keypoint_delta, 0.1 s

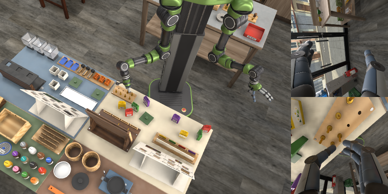R -1 1720 1032, 13 99 4, -29 0 96, 16, tips 0 -17 146, 12 16 147, -12 16 147. L 975 1542 880, 55 50 -67, -31 87 38, 126, tips 0 75 145, 12 -74 147, -12 -74 147. Base. Camera 2602, 7 87 49, 100 -8 0

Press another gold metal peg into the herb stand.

R499505500502501496499501505t500500500i500500501m500500500 L500500500 B500500500
